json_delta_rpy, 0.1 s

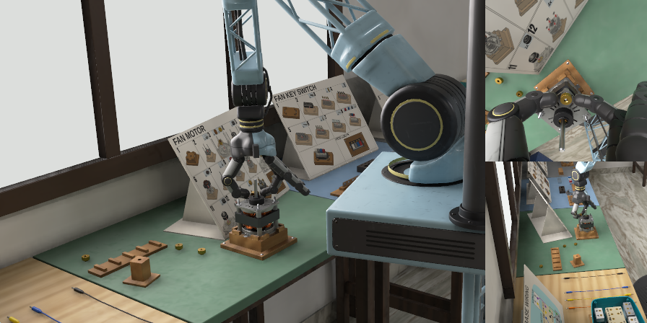R 550 -306 916, 0 0 -100, -84 -54 0, 26, tips 0 -26 157, 30 124 158, 0 23 160, -30 124 157. Base. Camera -184 1257 1524, 42 -86 -29, -90 -42 -6

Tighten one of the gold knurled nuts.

{"arm": {"rotation": {"roll": 0.2, "pitch": 0.0, "yaw": 9.7}}}
